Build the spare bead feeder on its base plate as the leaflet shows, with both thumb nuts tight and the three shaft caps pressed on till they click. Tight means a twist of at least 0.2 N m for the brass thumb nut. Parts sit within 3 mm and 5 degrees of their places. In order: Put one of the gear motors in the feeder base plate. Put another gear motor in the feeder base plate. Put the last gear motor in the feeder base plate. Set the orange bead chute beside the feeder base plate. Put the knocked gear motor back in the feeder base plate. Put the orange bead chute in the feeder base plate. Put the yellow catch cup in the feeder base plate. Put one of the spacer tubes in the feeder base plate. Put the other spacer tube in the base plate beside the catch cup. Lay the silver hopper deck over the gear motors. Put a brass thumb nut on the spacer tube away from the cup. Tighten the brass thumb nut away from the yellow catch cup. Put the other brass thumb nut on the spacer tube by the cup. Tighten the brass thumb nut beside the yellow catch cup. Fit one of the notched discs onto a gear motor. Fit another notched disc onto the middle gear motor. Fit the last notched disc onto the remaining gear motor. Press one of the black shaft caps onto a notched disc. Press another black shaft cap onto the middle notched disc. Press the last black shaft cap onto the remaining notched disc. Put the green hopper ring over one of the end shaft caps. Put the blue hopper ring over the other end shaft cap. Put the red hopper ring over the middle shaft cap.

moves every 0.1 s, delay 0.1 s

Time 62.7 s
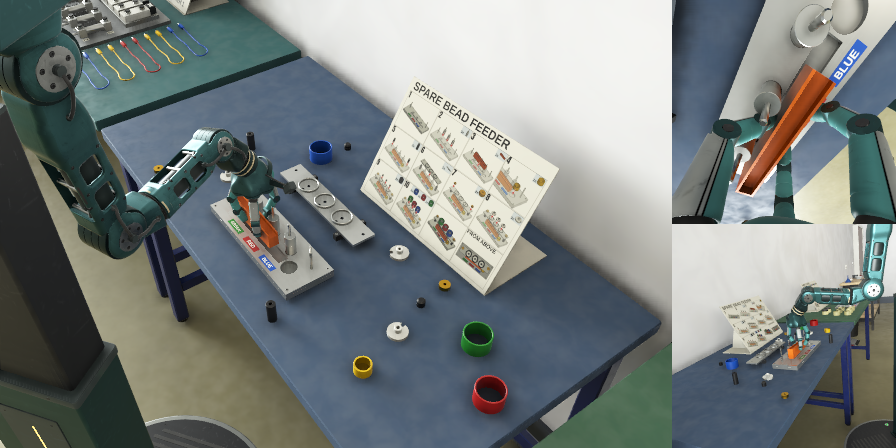C543 R455753528502600497418500443041t500483655i530518652m470517653e404696464

hold
hold
hold
R501498498501500501500
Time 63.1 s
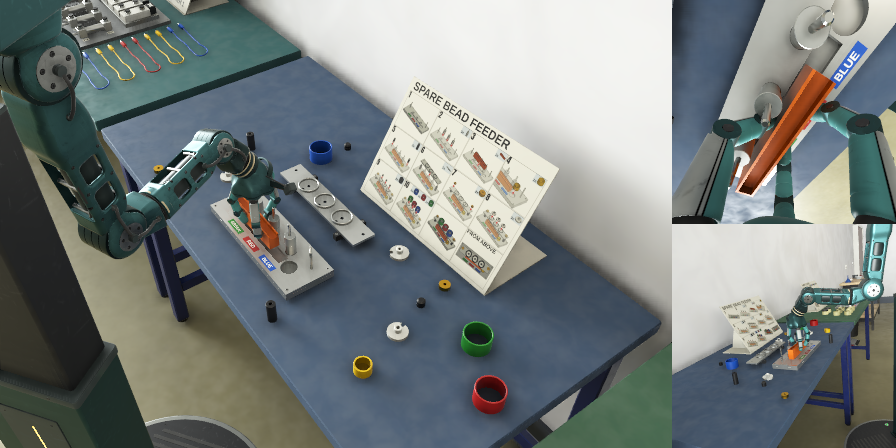C543 R456753528502600497418500443041t500483655i530518652m470517653e404696464

R502496496
R502498496501500501500
R501502498
hold
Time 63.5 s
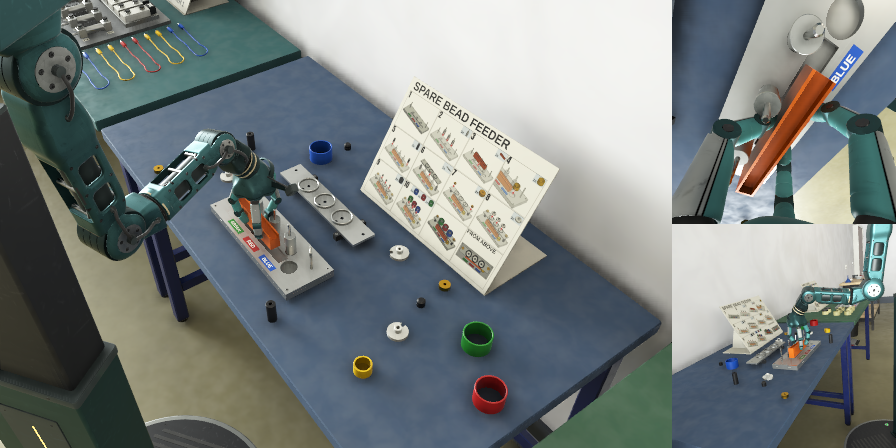C543 R456753527501600498418500443041t500483655i530518652m470517653e404697464

hold
hold
R500499499501501496500
R500499498502501491500
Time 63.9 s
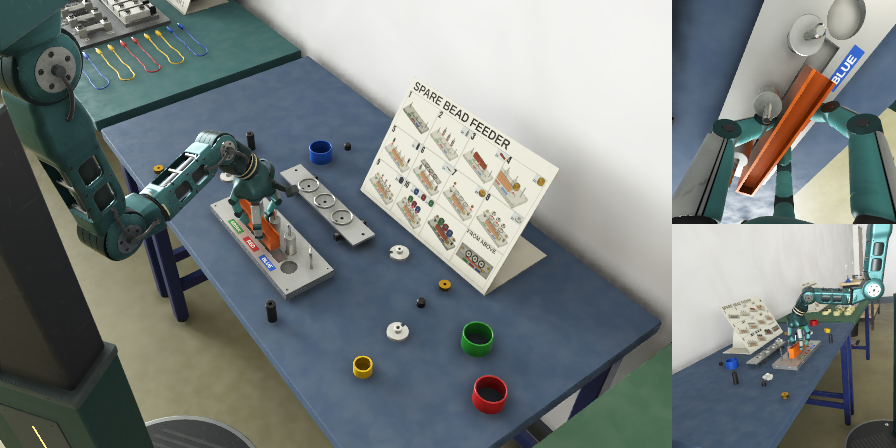C543 R456753527501600498418500443041t500483655i530518652m470517653e404697464

R499501497503500490500
R498502498503500491500
R498504499
R499505500500500498500
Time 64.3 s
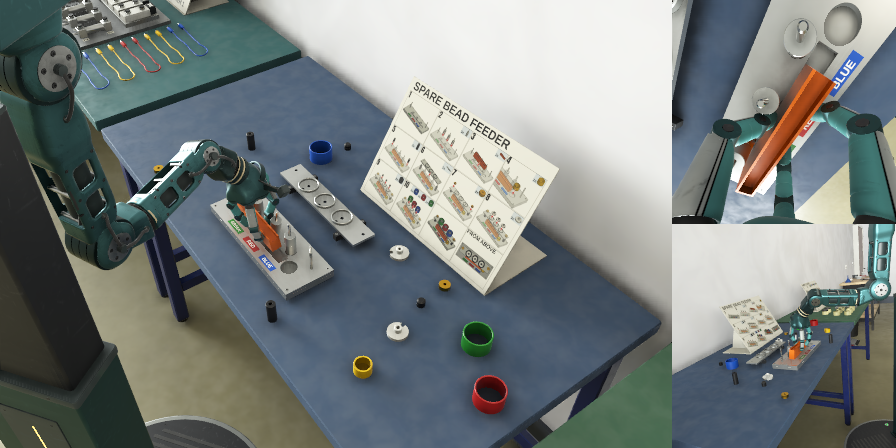C543 R456754526515599502418513444041t500483655i530518652m470517653e400697459

R497503501
R494502502
R496502502498500503500
R500502502495500506500
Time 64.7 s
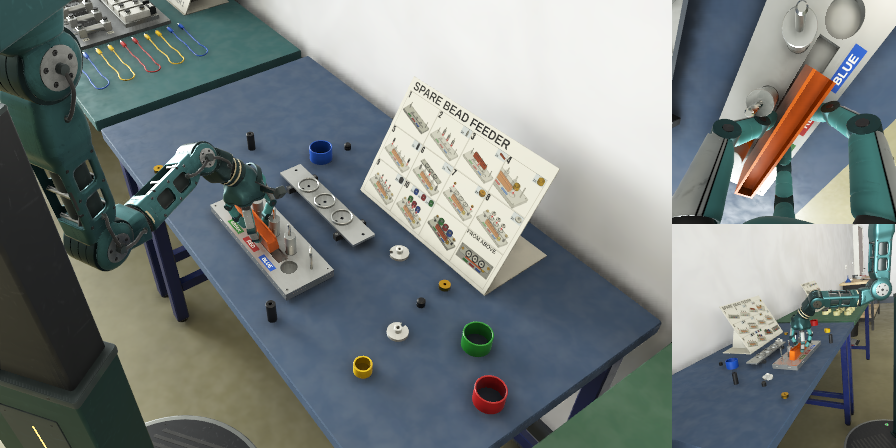C543 R455755527515599502418513444041t500483655i531518653m470517653e400697458

R503502503494500508500
R504503503495500508500
R504503502498500505500
R503504500501500502500
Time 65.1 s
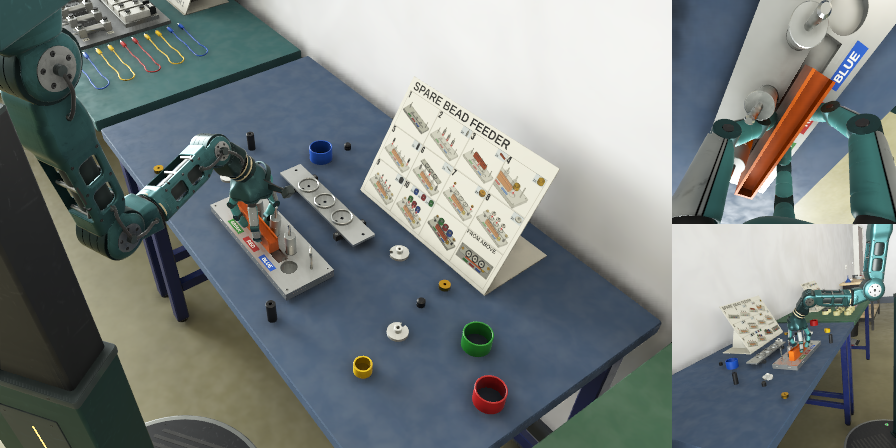C543 R456756528503600496417500444041t500483655i531518653m470517653e403697464

R502505498502500501500
R502505498501500501500
R502505498
hold
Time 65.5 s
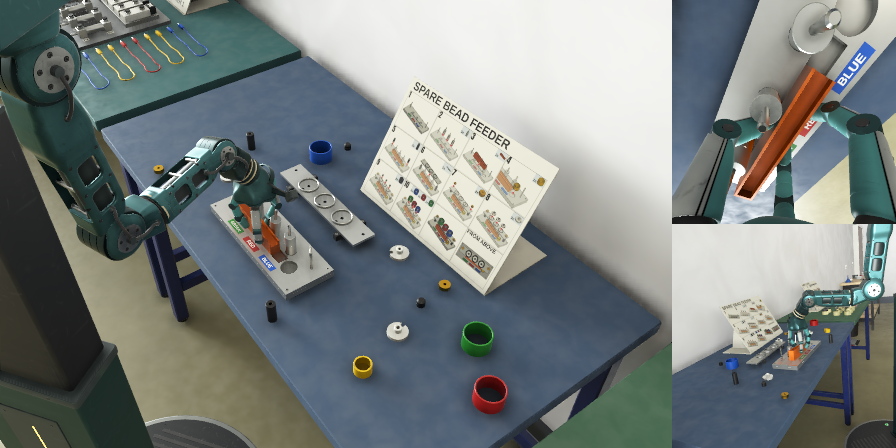C543 R456757527501600499418500443041t500484655i531518653m470517653e404697464

hold
R502489498
R502479498
R501486500
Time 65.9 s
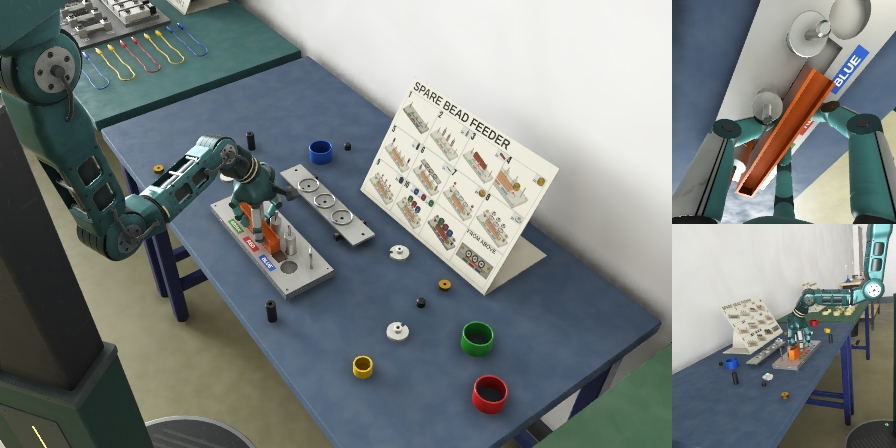C543 R457754527501600498418500443041t500483655i531518653m470518653e404697464

R500500500
R499504500
hold
hold
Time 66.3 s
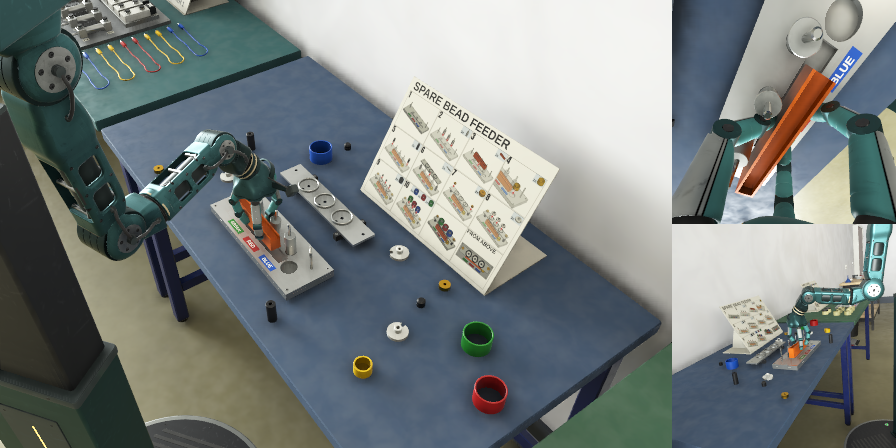C543 R456753527501600498418500443041t500483655i531518653m470518653e404697464

hold
R501499498
R501499497
R501500497500499499500
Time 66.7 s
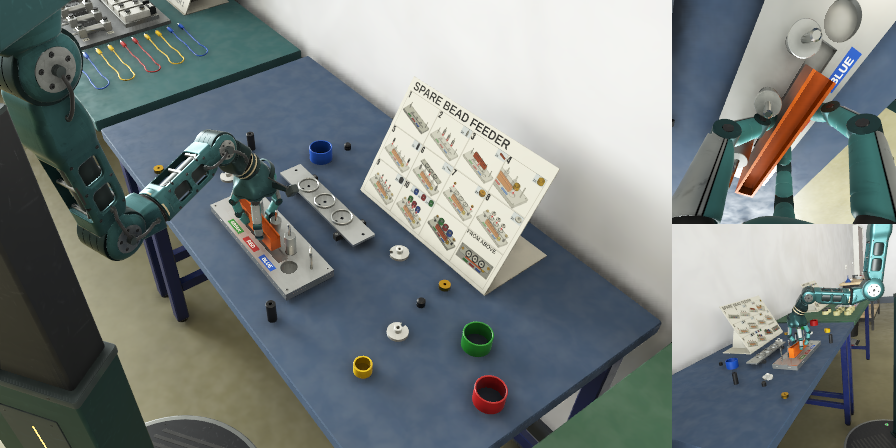C543 R457753526501600498418500443041t500483655i531518653m470518653e404697464

R500502499
R500502500500500500500
hold
hold
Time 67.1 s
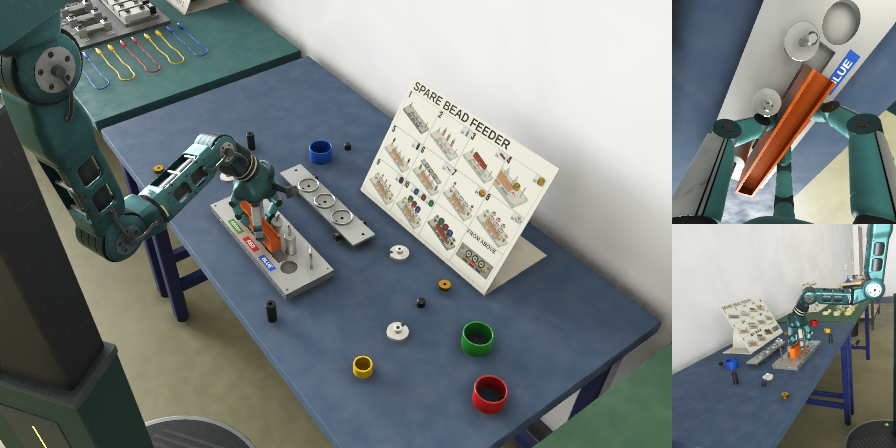C543 R457753526502600497418500443041t500484655i531518653m470518653e403697463

hold
R502498498
R503497495
R502499496
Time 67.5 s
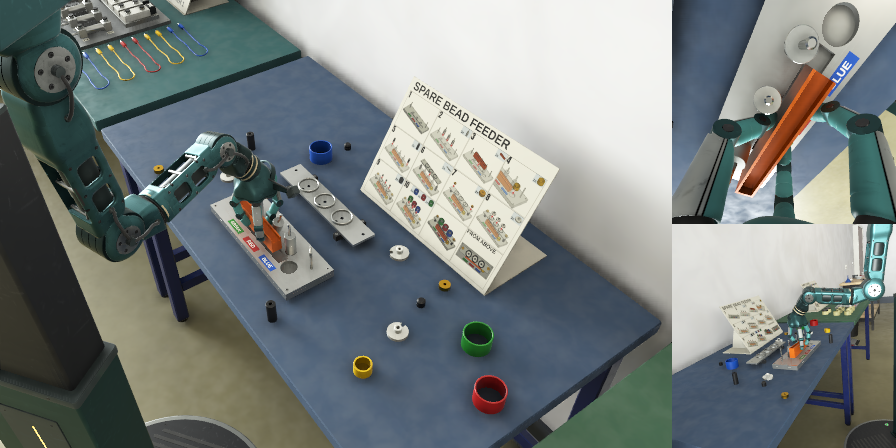C543 R457753525502600497418500443041t500483655i531518653m470518653e404697463

R501501499
R500501500
hold
R500500500
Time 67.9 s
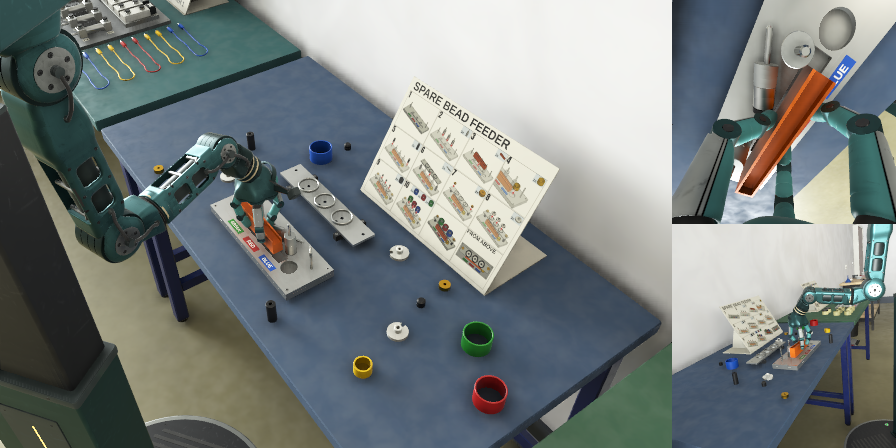C543 R458753525502600497418500443041t500484655i531518653m470518653e403697463

hold
R500500499500500499500
R501499497501500496500
R501499495502501493500
